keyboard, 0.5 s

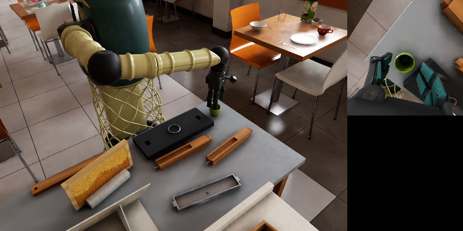R 164 723 976, 0 100 0, -48 0 -88, 72. Base. Camera 810, -3 64 77, 100 5 0

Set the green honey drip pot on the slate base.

> f27 w2
